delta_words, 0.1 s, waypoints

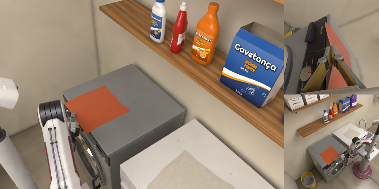R -370 1099 940, -11 23 97, 20 -95 25, 2. Camera 1117, 3 69 72, 100 -4 0

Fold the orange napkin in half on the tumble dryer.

R left 12 up 14 near 8 tipnear 12 tipleft 16 close 2
